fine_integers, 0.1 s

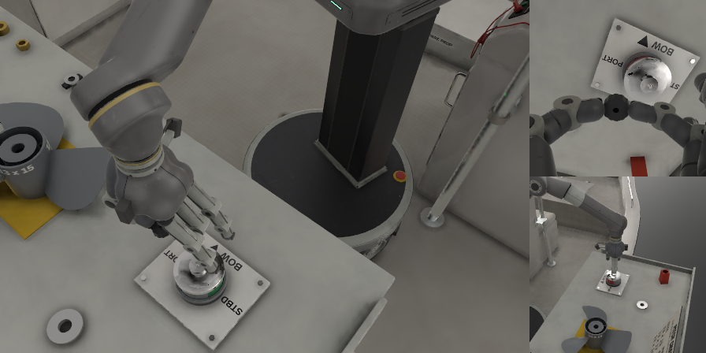R 677 307 155, 0 0 -100, -58 82 0, 24, tips 0 -26 158, 30 94 176, 0 21 160, -30 94 176. Camera 760 698 816, -33 -47 -82, -82 57 1
67653,30690,15538,-9528,29905,-63,2406,0,-2619,15792,3034,9440,17619,0,2116,15967,-3034,9435,17625

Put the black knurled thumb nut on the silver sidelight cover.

66518,32586,15619,-13865,28212,50,941,0,-2076,15576,3034,9431,17622,0,1432,15714,-3034,9426,17627
